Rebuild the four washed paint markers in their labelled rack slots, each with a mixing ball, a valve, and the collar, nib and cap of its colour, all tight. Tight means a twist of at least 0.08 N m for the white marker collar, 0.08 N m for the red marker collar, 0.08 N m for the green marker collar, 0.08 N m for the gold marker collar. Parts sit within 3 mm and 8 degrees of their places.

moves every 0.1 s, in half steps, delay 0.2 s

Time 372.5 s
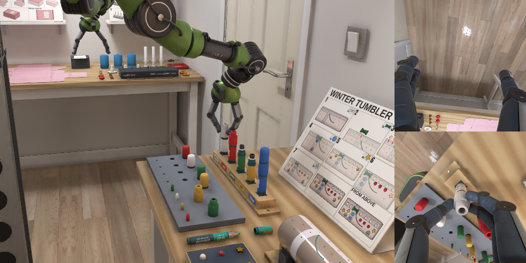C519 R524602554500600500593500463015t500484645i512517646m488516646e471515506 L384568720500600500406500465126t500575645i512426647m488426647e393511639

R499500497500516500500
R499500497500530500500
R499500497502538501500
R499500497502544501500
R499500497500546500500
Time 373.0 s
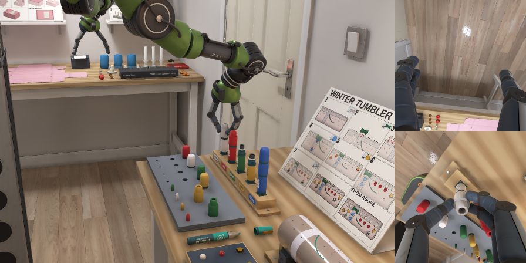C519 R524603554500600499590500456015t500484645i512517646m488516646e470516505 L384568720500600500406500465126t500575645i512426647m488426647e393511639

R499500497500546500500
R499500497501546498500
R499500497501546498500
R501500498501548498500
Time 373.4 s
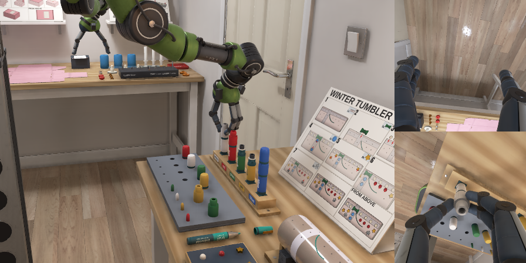C519 R524603555499600499575500434015t500484645i512517646m488516646e466519502 L384568720500600500406500465126t500575645i512426647m488426647e393511639

R501500498500548500500
R501500498502546501500
R499500497500546500500
R499500497501546498500
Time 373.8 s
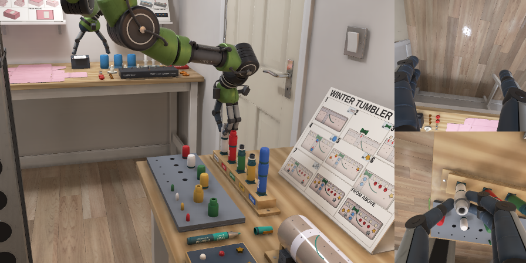C519 R524603555500600500553500415015t500484645i512517646m488516646e462522499 L384568720500600500406500465126t500575645i512426647m488426647e393511639

R499500497501546498500
R501500498501546498500
R499500497500546500500
R499500497500546500500
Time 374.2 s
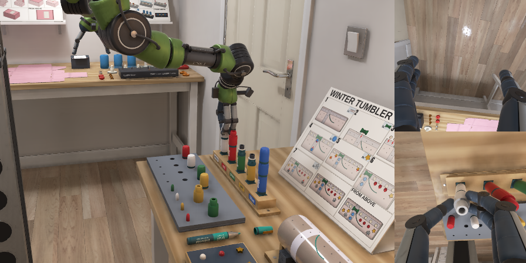C519 R524603555500600500528500404015t500484645i512517646m488516646e457524496 L384568720500600500406500465126t500575645i512426647m488426647e393511639

R499500497500546500500
R501500498501546498500
R499500497501546498500
R501500498501546498500
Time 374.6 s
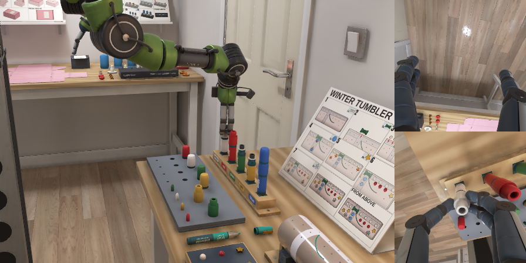C519 R524603555499600500501500400015t500484645i512517646m488516646e453526494 L384568720500600500406500465126t500575645i512426647m488426647e393511639

R499500497500546500500
R501500498500546500500
R501500498500546500500
R501500498501546498500
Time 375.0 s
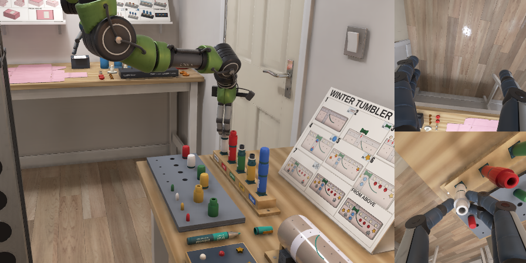C519 R524603555500600500473500404015t500484645i512517646m488516646e449527493 L384568720500600500406500465126t500575645i512426647m488426647e393511639

R499500497501546498500
R498500495500544500500
R497500497500538500500
R499500497500530500500
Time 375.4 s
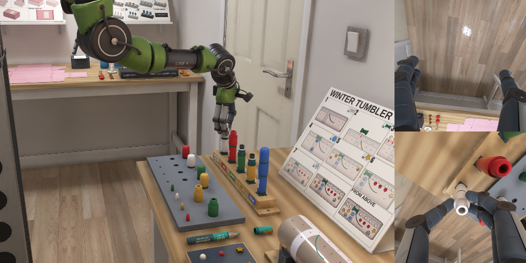C519 R524603555500600500447500415015t500484645i512517646m488516646e446528492 L384568720500600500406500465126t500575645i512426647m488426647e393511639

R499500497500518500500
hold
hold
hold
